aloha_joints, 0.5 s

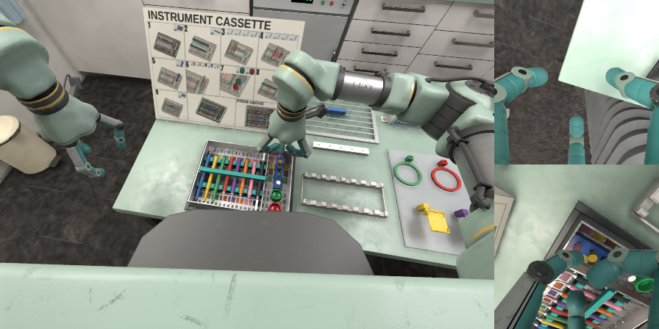R joints 75 26 -84 110 -143 115 50, 444 -79 50, 2 0 -100, -99 11 -2, 10, tips 0 0 146, 17 10 108, -17 9 108. L joints 106 71 -104 130 -119 105 -22, 357 331 143, -1 0 -100, 67 -74 0, 69, tips 0 43 147, 37 -21 147, -37 -21 147. Torso joints 421. Base. Head 2 59. Camera 94 4 556, 51 2 -86, 3 -100 0
[1.842, 1.235, -1.821, 2.275, -2.078, 1.838, -0.385, 0.49, 0.000, 0.043, 0.147, 0.037, -0.021, 0.147, -0.037, -0.021, 0.147, 1.303, 0.457, -1.461, 1.920, -2.492, 2.014, 0.877, 0.07, 0.000, 0.000, 0.146, 0.017, 0.010, 0.108, -0.017, 0.009, 0.108, 0.421, 0.000, 0.000, 0.000, 0.031, 1.028]

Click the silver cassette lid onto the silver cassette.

[1.841, 1.235, -1.821, 2.276, -2.078, 1.838, -0.385, 0.49, 0.000, 0.042, 0.147, 0.037, -0.021, 0.147, -0.037, -0.021, 0.147, 1.295, 0.456, -1.466, 1.906, -2.498, 2.001, 0.871, 0.07, 0.000, 0.000, 0.146, 0.017, 0.009, 0.108, -0.017, 0.010, 0.109, 0.421, 0.000, 0.000, 0.000, 0.029, 1.026]
